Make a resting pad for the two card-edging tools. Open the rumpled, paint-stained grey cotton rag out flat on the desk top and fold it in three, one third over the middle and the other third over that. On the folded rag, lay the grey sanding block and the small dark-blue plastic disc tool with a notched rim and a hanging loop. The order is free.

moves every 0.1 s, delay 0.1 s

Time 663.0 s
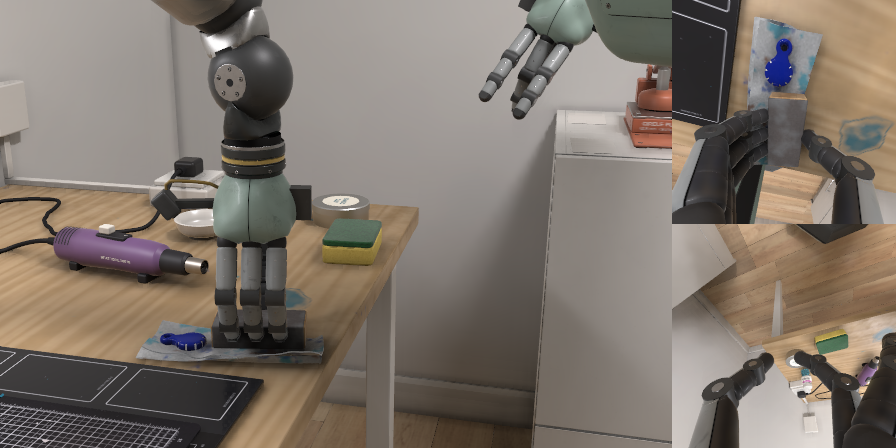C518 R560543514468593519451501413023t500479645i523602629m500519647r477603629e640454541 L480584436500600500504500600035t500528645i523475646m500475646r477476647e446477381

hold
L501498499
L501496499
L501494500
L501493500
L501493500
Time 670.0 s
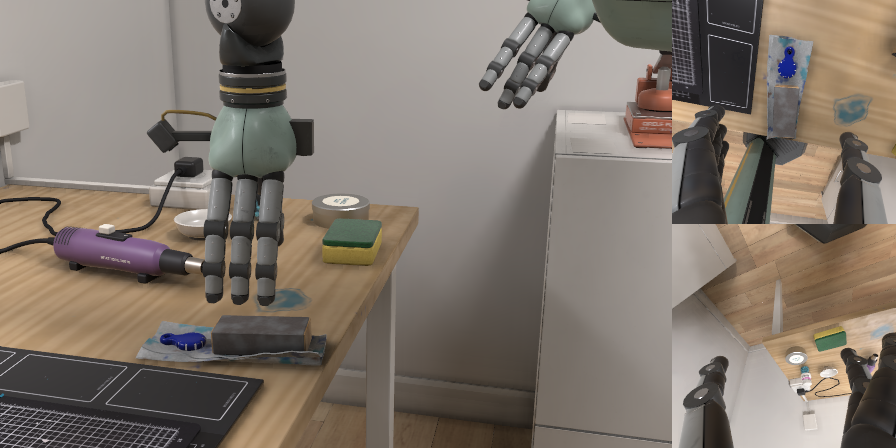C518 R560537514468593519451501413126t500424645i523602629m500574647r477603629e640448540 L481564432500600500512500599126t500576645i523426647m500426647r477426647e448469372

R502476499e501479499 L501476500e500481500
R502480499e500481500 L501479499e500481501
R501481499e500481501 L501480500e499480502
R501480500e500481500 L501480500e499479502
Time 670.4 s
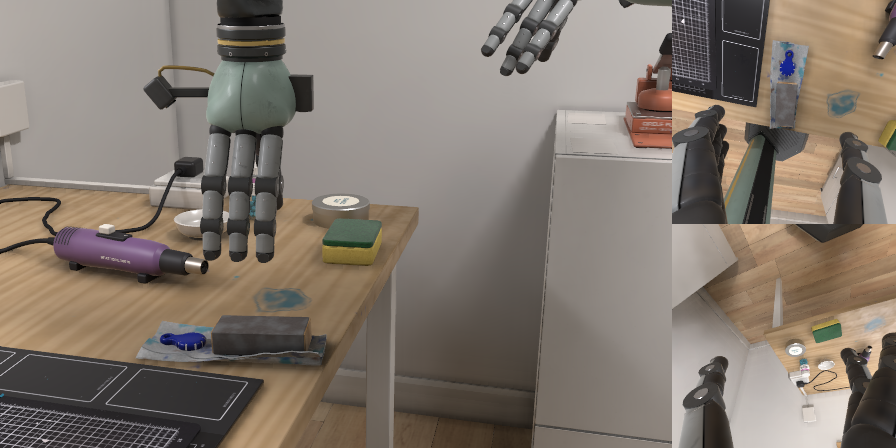C518 R560528514468593519451501413126t500424645i523602629m500574647r477603629e640439540 L481555432500600500512500599126t500576645i523426647m500426647r477426647e448460372

R501481500e500482500 L501481500e499481502
R501480499e500482500 L501480500e500482501
R502481499e500483500 L501481499e500482501
R502481499e500482501 L501480499e500481502
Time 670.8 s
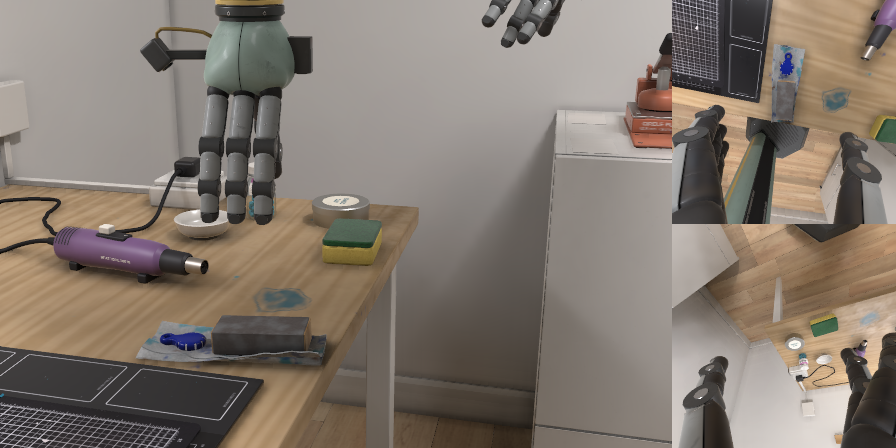C518 R560519514468593519451501413126t500424645i523602629m500574647r477603629e640431540 L481547432500600500512500599126t500576645i523426647m500426647r477426647e448452372

R501480499e500481501 L502480499e499479502
R501478500e500479500 L501478500e499478502
R501479500e500480500 L501478500e499479502
R501480499e500481500 L501479500e500480502
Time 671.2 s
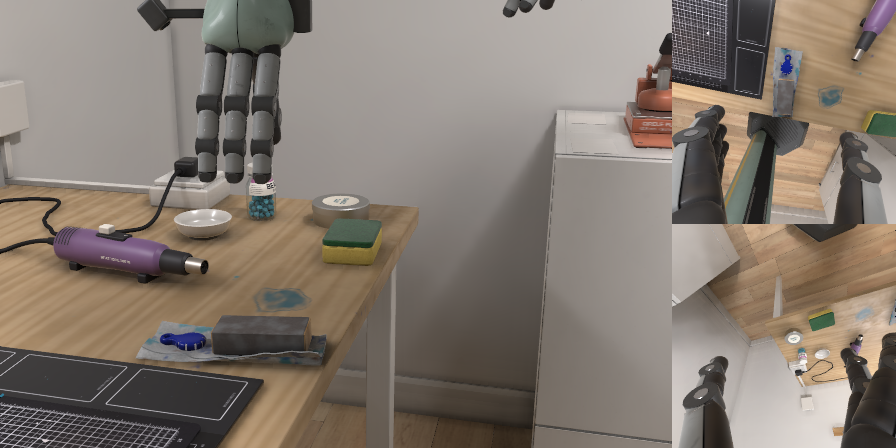C518 R560510514468593519451501413126t500424645i523602629m500574647r477603629e640422540 L481537432500600500512500599126t500576645i523426647m500426647r477426647e448443372

R502483499e500484501 L501483499e499482502
R502488499e499487501 L501488499e499484503
hold
hold
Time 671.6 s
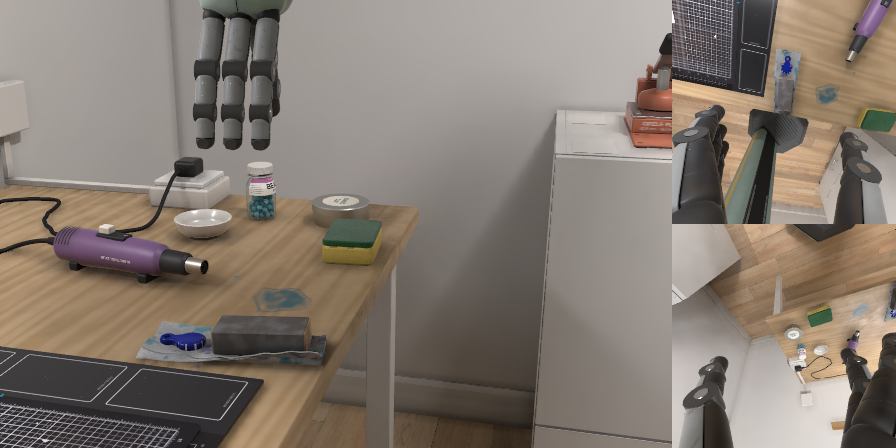C518 R560506513468593519451501413126t500424645i523602629m500574647r477603629e640416541 L481533432500600500512500599126t500576645i523426647m500426647r477426647e448437373

R501499500
hold
hold
hold
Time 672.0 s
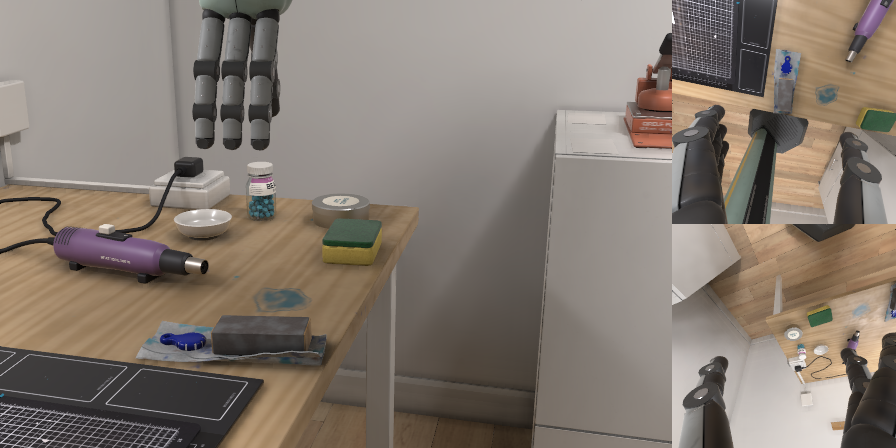C518 R560506514468593519451501413126t500424645i523602629m500574647r477603629e640417541 L481533432500600500512500599126t500576645i523426647m500426647r477426647e448437372

hold
hold
hold
hold
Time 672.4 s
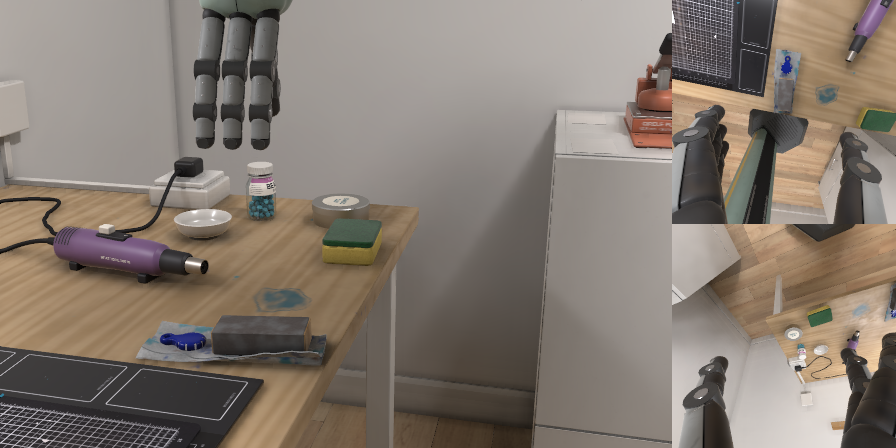C518 R560506514468593519451501413126t500424645i523602629m500574647r477603629e640416541 L481533432500600500512500599126t500576645i523426647m500426647r477426647e448437372

hold
hold
hold
hold
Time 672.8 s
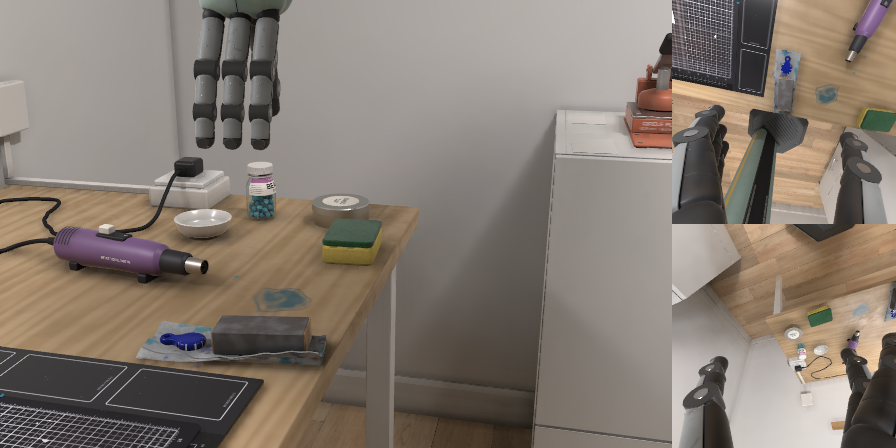C518 R560506514468593519451501413126t500424645i523602629m500574647r477603629e640416541 L481533432500600500512500599126t500576645i523426647m500426647r477426647e448437372

done
